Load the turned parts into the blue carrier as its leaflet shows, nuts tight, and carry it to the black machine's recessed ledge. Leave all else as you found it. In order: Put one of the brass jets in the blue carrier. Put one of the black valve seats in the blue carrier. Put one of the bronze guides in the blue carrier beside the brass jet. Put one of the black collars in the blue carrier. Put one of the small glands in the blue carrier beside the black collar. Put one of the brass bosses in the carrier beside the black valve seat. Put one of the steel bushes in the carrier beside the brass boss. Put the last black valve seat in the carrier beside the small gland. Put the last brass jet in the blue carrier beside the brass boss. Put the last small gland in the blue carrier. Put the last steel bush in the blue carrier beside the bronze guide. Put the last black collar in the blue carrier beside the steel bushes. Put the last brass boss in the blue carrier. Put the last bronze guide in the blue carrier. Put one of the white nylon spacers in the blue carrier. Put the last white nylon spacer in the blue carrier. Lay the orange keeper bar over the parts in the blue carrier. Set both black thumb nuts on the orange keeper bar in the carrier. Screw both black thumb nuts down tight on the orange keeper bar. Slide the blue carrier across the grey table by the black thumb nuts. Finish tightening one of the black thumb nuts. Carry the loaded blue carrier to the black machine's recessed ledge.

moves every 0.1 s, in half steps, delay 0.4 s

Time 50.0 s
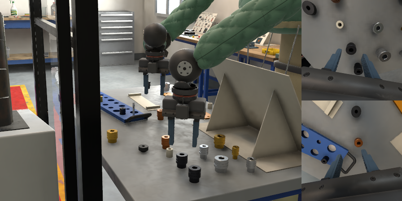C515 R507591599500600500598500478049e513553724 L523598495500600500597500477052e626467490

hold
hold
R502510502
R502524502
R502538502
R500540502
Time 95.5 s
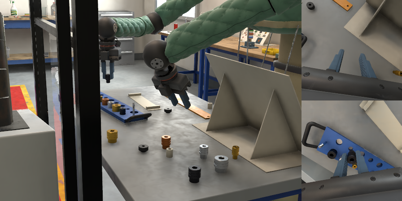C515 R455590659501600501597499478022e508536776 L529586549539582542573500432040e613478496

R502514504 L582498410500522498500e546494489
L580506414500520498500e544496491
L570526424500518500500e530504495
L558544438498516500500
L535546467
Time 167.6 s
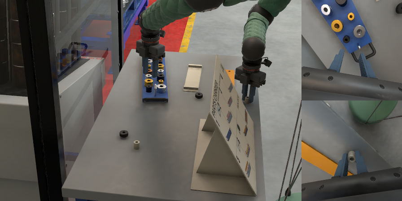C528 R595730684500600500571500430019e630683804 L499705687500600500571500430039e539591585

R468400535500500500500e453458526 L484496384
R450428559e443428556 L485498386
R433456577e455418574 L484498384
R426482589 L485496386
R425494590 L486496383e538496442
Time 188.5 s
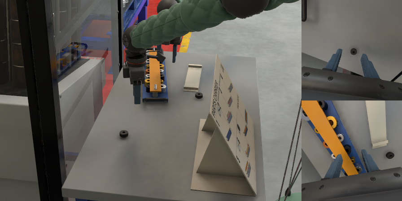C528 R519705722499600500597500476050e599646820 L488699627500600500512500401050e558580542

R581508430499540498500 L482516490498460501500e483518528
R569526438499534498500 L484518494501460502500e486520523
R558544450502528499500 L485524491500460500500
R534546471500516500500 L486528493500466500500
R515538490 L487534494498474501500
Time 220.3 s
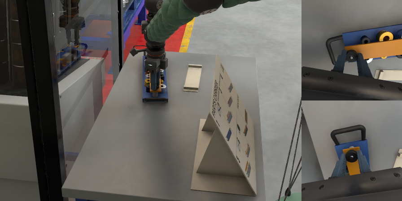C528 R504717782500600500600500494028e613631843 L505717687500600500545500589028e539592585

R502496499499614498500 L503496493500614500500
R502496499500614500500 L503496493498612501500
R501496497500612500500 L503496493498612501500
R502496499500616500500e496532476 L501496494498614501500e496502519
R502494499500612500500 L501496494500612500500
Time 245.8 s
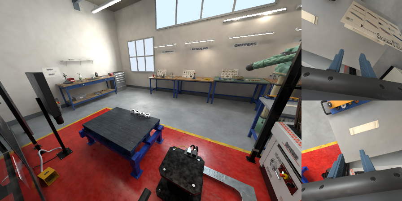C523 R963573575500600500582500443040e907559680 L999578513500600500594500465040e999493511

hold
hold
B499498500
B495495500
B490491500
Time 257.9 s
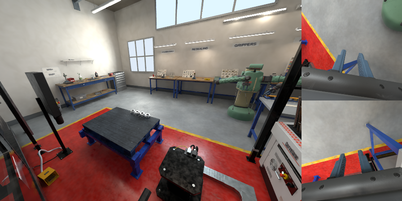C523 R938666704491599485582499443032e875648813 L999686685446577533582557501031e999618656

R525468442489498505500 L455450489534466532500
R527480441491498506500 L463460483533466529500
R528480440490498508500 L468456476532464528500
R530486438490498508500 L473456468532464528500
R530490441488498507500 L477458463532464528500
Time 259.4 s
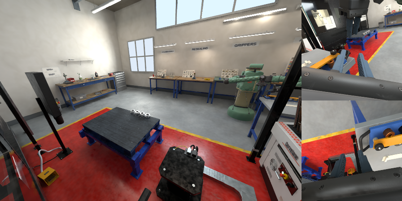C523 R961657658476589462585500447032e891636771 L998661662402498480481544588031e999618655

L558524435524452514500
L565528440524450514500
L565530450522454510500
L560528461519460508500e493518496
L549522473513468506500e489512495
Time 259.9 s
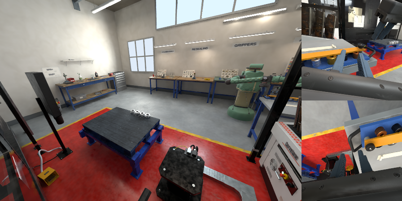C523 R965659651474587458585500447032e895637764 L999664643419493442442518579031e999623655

L534516485507478504500
L519508493503488502500
L508500498
hold
hold
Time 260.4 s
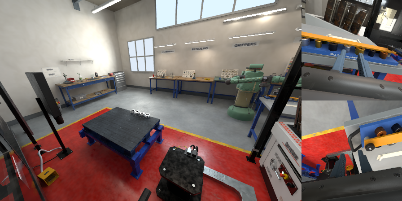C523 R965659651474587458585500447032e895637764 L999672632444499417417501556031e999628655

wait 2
R499498502
R497498501 L496498502
hold
L496496502
hold
R499496504
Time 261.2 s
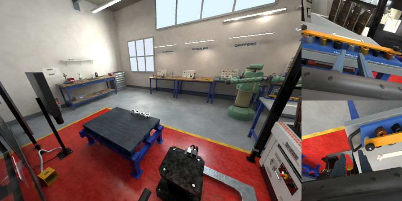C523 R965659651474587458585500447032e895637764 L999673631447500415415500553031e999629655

R499500502 L498498499
R493514496 L492500490
R490532486 L486504478
R482552476 L481506471501500498500
R480560472e504532493 L481506468
R482556476 L481502468e473498489
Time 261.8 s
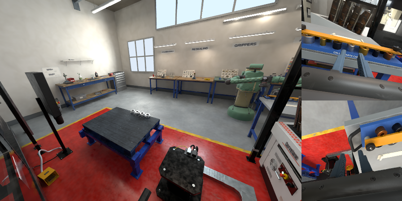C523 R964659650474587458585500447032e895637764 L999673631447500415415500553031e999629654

R487536484e507524493 L480500469e472494488
R492526487 L480494469e470486487
R493530493 L478502471
R492524490 L476496467
R493516493 L478496468
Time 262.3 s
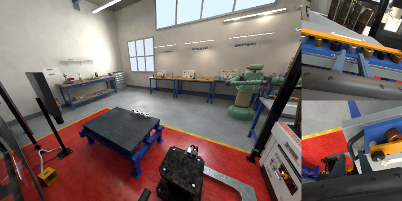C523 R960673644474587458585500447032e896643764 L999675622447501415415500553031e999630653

L480498469
L478498471
R501496503 L482498473
L486496478
L488496482e474496492
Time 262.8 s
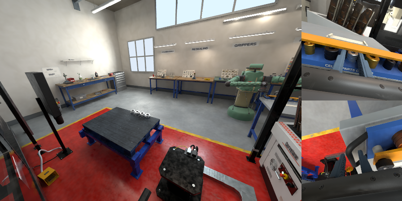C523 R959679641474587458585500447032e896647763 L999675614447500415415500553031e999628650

L491496489
L495496497
hold
hold
hold
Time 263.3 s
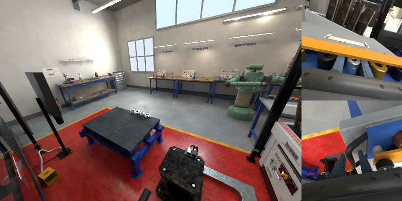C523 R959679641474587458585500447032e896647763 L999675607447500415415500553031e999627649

L499494502
L499492502
R501494503 L499488502
R501492503 L501482503497498501500
R501484503 L499474504496500502500
R501476506 L501464506495500504500
R505466511 L503452509495500504500
R508462517 L506438516492500504500
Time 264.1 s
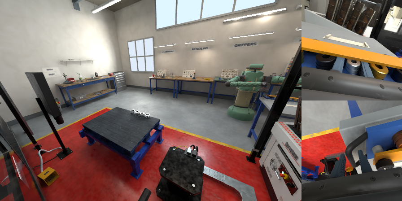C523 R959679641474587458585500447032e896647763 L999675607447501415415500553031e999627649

R510460524 L508434524491500506500
R514464529 L510440528
R518468534e501490498 L516448530494500506500e511492505
R522472536e503490499 L522452536491500506500e513494506
R524472543e500492500 L524458540e513498506
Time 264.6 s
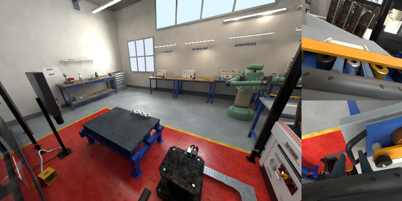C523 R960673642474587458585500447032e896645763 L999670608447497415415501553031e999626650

R528476545 L523456544491500506500e516500506
R525482546 L526464544492500504500
R526488544 L524468543
R524494540 L520478538
R520498535 L517480536
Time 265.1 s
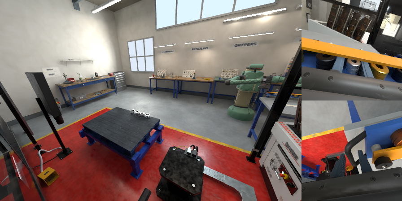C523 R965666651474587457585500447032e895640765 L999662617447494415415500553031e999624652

R515498527 L514484529
R513498523 L512480522
R509496518 L507480514
R506496513 L502482511
L501482506
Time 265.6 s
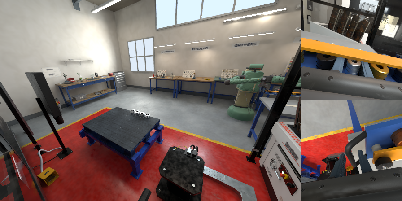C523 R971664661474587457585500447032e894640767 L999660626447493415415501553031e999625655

hold
R501498503500500500468
L497482501
hold
R498496503
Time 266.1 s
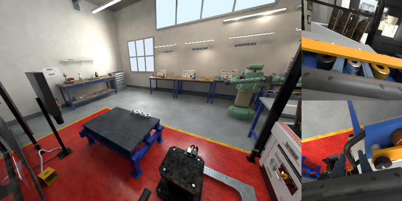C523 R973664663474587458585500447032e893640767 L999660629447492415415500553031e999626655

hold
hold
hold
hold
B500499500
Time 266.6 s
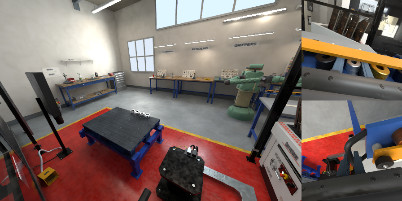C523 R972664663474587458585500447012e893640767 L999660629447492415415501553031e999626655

B502496500
B504491500
B507486500
B509482500
B511477500
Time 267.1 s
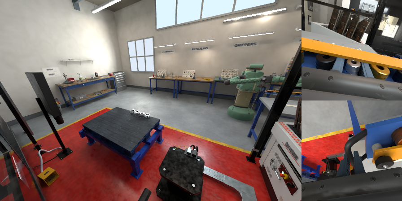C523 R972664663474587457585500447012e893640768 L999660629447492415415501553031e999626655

R501496503 B513472500
B515467500
R515488503499500502500 L516492501499500502500 B501499499
L506494502
hold
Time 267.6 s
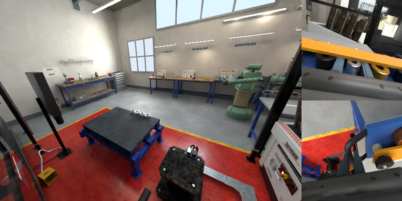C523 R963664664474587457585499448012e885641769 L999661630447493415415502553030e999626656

R491498503
hold
hold
hold
hold
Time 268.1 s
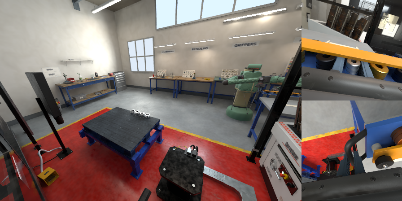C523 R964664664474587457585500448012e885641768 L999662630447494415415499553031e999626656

hold
hold
R499496504 L499496502500500500500
L499496502
hold
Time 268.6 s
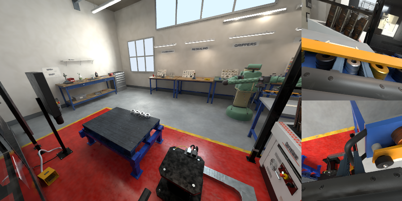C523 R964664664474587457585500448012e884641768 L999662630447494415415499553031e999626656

hold
hold
L501480506494500498500
R499492504 L499476502491500499500
R501492506500502500500 L497472501489500498500
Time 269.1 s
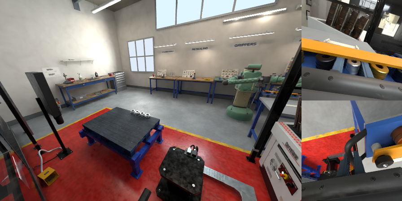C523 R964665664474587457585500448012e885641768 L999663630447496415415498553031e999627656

R501492506 L499472502489500498500
L501472503489500498500
R502492504 L499472502
R501492506502502501500 L499476502491500499500
L499480502
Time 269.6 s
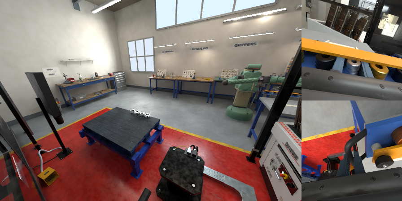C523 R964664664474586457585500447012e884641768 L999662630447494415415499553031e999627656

R501496503
hold
hold
B501498500
B503494500
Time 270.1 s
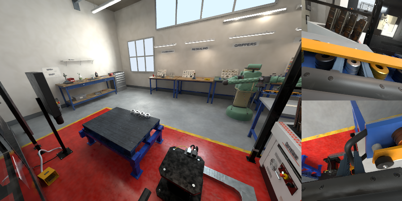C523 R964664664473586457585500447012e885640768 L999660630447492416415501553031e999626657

B506488500
B508483500
B510479500
B512475500
B515469500
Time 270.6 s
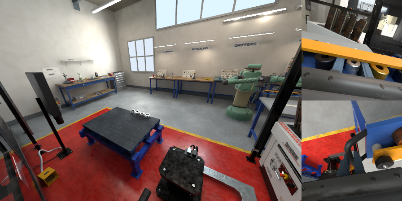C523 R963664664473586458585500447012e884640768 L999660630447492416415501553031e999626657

B517465500
B519461500
L498482503 B521457500
B523453500
B525449500
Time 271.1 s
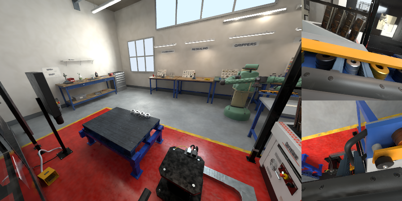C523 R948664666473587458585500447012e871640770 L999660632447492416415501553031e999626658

B526445500
B528442500
B529441500
B531437500
B532434500
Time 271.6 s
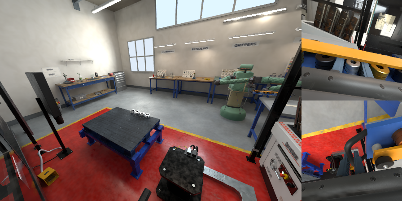C523 R922664669473587458585500447012e846640772 L974660634447492416415501553031e999626661

B532432500
B533431500
B534431500
B535429500
B534429500
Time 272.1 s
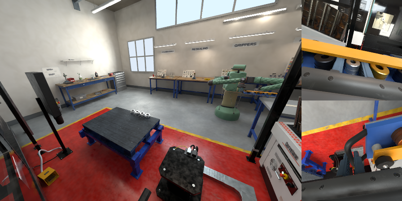C523 R887664672474587458585500447012e811640776 L939660638447492416415501553031e999626664

B534429500
B534428500
B534429500
B534429500
B533432500
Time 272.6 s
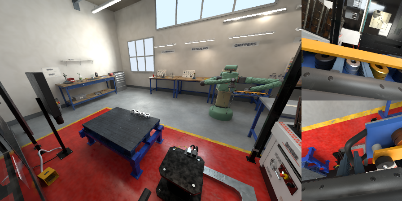C523 R847664677473587458585500447012e772640780 L899660642447492416415501553031e999626669

B533433500
B532434500
B530438500
B529440500
B528442500
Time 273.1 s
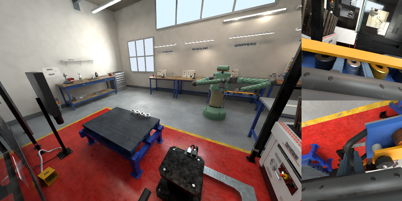C523 R807664681473586457585500448012e732640784 L860660647447492415415501553031e999626673

B526445500
B524449500
B523453500
B522456500
B520460500
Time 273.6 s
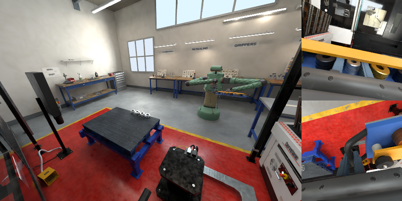C523 R773664685474587458585500447012e696640788 L825660650447492416415501553031e976626677

L501484506496498499500 B517464500
B515468500
B513472500
B511477500
B509483500
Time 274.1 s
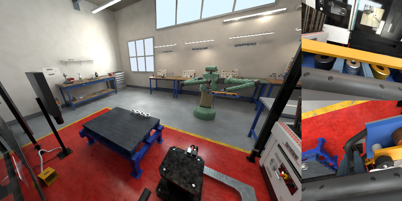C523 R747664687473587458585500447012e670640790 L799660652447492416415501553031e950626680

B506488500
L501484503 B504493500
B502496500
B502496500
B503493500
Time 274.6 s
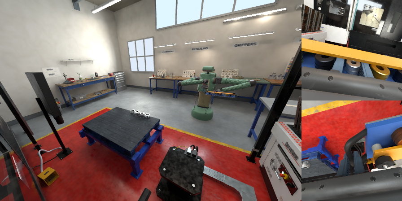C523 R734664689474587457585500448012e655640792 L786660654448492415415501553031e935627681

B505488501
B508484500
B511478500
B513474500
B515469500
